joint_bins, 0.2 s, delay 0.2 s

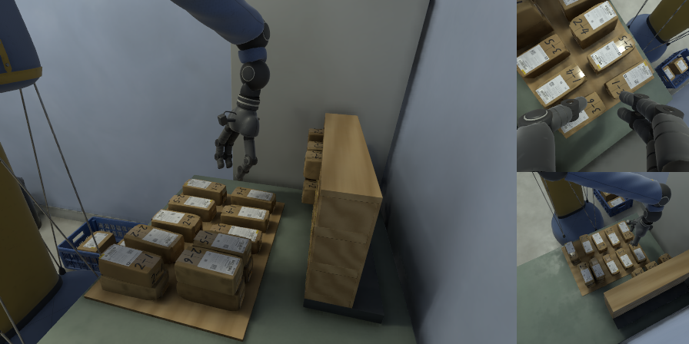R joints 93 -2 -121 70 -73 22 22, 776 104 138, -21 -12 -97, -75 65 8, 53, tips 0 -38 177, 15 37 179, -15 37 178. Torso joints 858. Base. Camera 972 -593 503, -15 87 -47, 98 18 2

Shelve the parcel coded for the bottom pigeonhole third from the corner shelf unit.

128 124 123 119 124 146 145 97 128 127 128 128 128 128 128 129 128 121 128 128 128
